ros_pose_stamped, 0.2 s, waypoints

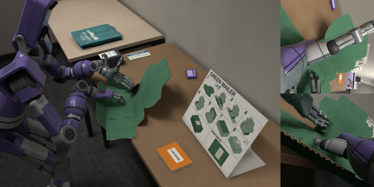R 472 -17 775, 32 4 -95, 95 -4 32, 24, tips 70 70 91, 21 107 123, 3 112 125, -13 107 122. L 550 36 887, 26 -96 13, -78 -13 61, 80, tips 123 -11 37, 22 -106 124, 4 -106 126, -12 -107 122. Base. Camera 475 -1444 1818, 9 82 -57, 99 -15 -7
right_pose: {position: {x: 0.4722, y: -0.0173, z: 0.7747}, orientation: {x: 0.711, y: 0.684, z: 0.130, w: 0.098}}
right_gripper: {position: 0.0237}
right_thumb: {thumb_x: 0.0696, thumb_y: 0.0705, thumb_z: 0.0914}
right_index: {index_x: 0.0207, index_y: 0.1067, index_z: 0.1235}
right_middle: {middle_x: 0.0033, middle_y: 0.1116, middle_z: 0.1248}
right_ring: {ring_x: -0.0125, ring_y: 0.1070, ring_z: 0.1216}
left_pose: {position: {x: 0.5498, y: 0.0360, z: 0.8869}, orientation: {x: 0.627, y: -0.208, z: 0.415, w: 0.625}}
left_gripper: {position: 0.0797}
left_thumb: {thumb_x: 0.1233, thumb_y: -0.0113, thumb_z: 0.0372}
left_index: {index_x: 0.0215, index_y: -0.1055, index_z: 0.1239}
left_middle: {middle_x: 0.0040, middle_y: -0.1065, middle_z: 0.1255}
left_ring: {ring_x: -0.0119, ring_y: -0.1066, ring_z: 0.1219}
base: {forward: 0.0000, left: 0.0000, turn_left: 0.000}

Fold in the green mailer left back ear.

right_pose: {position: {x: 0.4724, y: -0.0180, z: 0.7698}, orientation: {x: 0.713, y: 0.685, z: 0.122, w: 0.089}}
right_gripper: {position: 0.0206}
right_thumb: {thumb_x: 0.0686, thumb_y: 0.0714, thumb_z: 0.0904}
right_index: {index_x: 0.0209, index_y: 0.1061, index_z: 0.1237}
right_middle: {middle_x: 0.0025, middle_y: 0.1084, middle_z: 0.1254}
right_ring: {ring_x: -0.0125, ring_y: 0.1073, ring_z: 0.1216}
left_pose: {position: {x: 0.5434, y: 0.0484, z: 0.8924}, orientation: {x: 0.635, y: -0.219, z: 0.403, w: 0.621}}
left_thumb: {thumb_x: 0.1233, thumb_y: -0.0108, thumb_z: 0.0378}
left_index: {index_x: 0.0216, index_y: -0.1055, index_z: 0.1240}
left_middle: {middle_x: 0.0040, middle_y: -0.1060, middle_z: 0.1252}
left_ring: {ring_x: -0.0122, ring_y: -0.1071, ring_z: 0.1218}
base: {forward: 0.0000, left: 0.0001, turn_left: 0.000}
